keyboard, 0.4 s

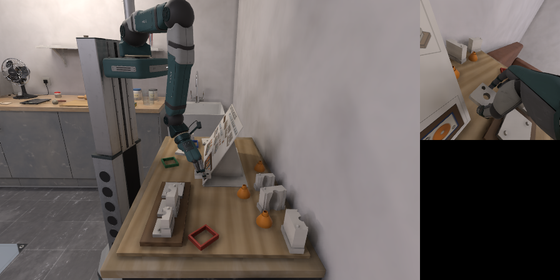R -22 426 758, 34 93 10, 27 0 -96, 30, tips 15 16 124, 15 77 125, 6 45 62. Base. Camera 528, 1 36 93, 100 -2 0

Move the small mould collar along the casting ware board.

> a28 r1 w31 x15
